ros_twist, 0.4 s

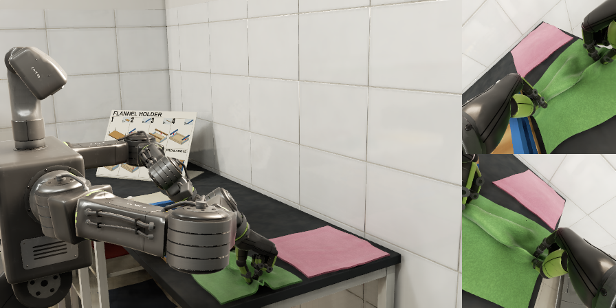R 426 -235 26, -1 7 -100, 100 5 -1, 0, tips 17 39 123, 20 55 124, 7 45 63, -10 43 56, -22 42 51. L 412 -64 47, -3 -7 -100, -99 11 2, 0, tips 12 -55 120, 22 -43 123, 6 -71 124, -10 -43 56, -22 -42 51. Base. Camera -138 -1168 549, 47 85 -21, 87 -49 -3

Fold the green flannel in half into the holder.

right_twist: {linear: {x: -0.001, y: 0.000, z: 0.045}, angular: {x: 0.00, y: 0.00, z: 0.00}}
right_gripper: {position: 0.000}
right_thumb: {thumb_x: 0.000, thumb_y: 0.003, thumb_z: -0.001}
right_index: {index_x: 0.000, index_y: 0.000, index_z: 0.000}
right_middle: {middle_x: 0.000, middle_y: 0.000, middle_z: 0.000}
right_ring: {ring_x: 0.000, ring_y: 0.000, ring_z: 0.000}
right_little: {little_x: 0.000, little_y: 0.000, little_z: 0.000}
left_twist: {linear: {x: -0.001, y: 0.001, z: 0.022}, angular: {x: 0.00, y: 0.00, z: 0.00}}
left_gripper: {position: 0.000}
left_thumb: {thumb_x: 0.000, thumb_y: 0.000, thumb_z: 0.000}
left_index: {index_x: 0.000, index_y: 0.000, index_z: 0.000}
left_middle: {middle_x: 0.000, middle_y: 0.000, middle_z: 0.000}
left_ring: {ring_x: 0.000, ring_y: 0.000, ring_z: 0.000}
left_little: {little_x: 0.000, little_y: 0.000, little_z: 0.000}
cmd_vel: {linear: {x: 0.000, y: 0.000}, angular: {z: 0.000}}
